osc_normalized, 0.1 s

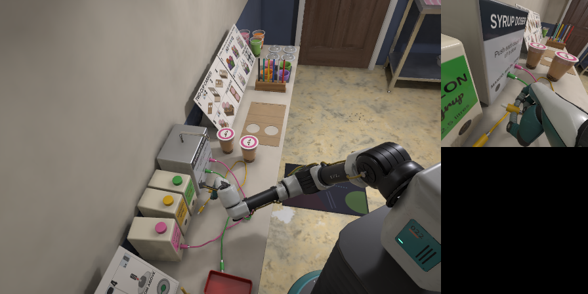R 365 -609 53, 37 -25 -89, -55 -83 0, 2, tips 18 35 105, 19 59 107, 6 45 62, -10 43 56, -22 42 51. Base. Camera 511 68 1099, -20 -65 -74, -91 40 -10

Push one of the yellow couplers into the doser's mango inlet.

[-0.022, -0.092, -0.030, -0.003, -0.006, -0.067, 1.00, 0.000, 0.000, 0.000, 0.000, 0.000, 0.000, 0.000, 0.000, 0.000, 0.000, 0.000, 0.000, 0.000, 0.000, 0.000, 0.000, 0.000, 0.000]
